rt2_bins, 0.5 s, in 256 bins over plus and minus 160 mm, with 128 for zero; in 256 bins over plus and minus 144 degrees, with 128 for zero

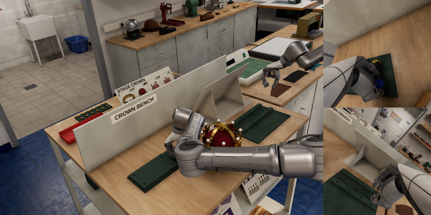R 571 -355 1101, 0 0 -100, 100 0 0, 20, tips 16 33 134, 26 69 136, 7 69 135, -11 44 71. L 719 192 895, -36 -11 -93, -81 -45 37, 27, tips 15 -29 135, 26 -72 136, 7 -72 136, -11 -43 71. Base. Camera -81 898 1797, 68 -53 -50, -66 -74 -11

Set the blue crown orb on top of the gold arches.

0 128 128 128 128 128 128 206 128 128 128 128 128 128 128 128 128 128 128 128 128 128 128 128 128 128 233 129 110 122 127 136 126 127 135 125 128 128 125 128 128 128
